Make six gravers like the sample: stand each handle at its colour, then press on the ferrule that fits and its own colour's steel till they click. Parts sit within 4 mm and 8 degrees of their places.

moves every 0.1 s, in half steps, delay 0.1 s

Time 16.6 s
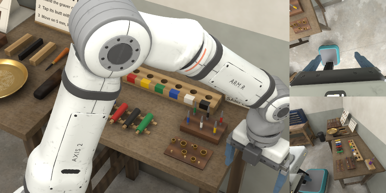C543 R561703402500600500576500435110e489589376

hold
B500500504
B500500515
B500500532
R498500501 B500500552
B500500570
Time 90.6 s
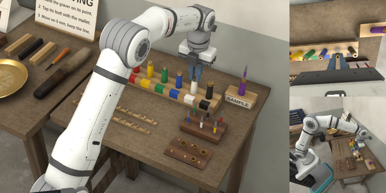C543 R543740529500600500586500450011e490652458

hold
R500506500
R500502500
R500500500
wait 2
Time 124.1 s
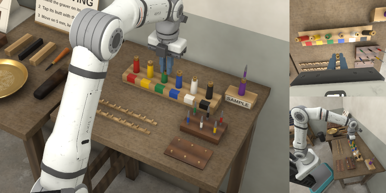C543 R518729529500600499587500450011e476640449

R502522577
R508522549
R507514522
hold
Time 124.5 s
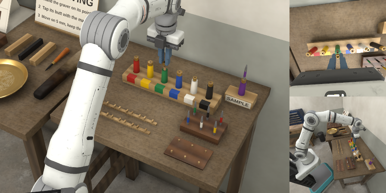C543 R518734543500600500586500450011e479650462

hold
hold
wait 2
R501502502499500498500
R501504502498500497500
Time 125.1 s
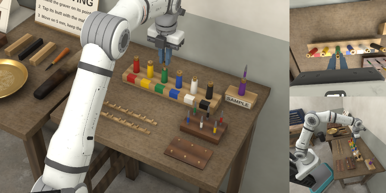C543 R518734543500600500586500450011e479650462

R501508502
R502510499
R502512499
R500512500
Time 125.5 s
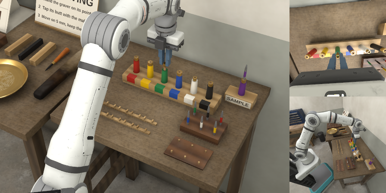C543 R518736543501600499586498450011e479650463

R500512500
R500512500
R502512499
R500512500
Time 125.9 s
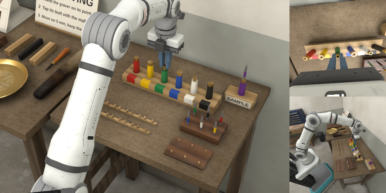C543 R518738543501600499586498450011e479651463

R500512500
R500510500
hold
R500506500
R500502500
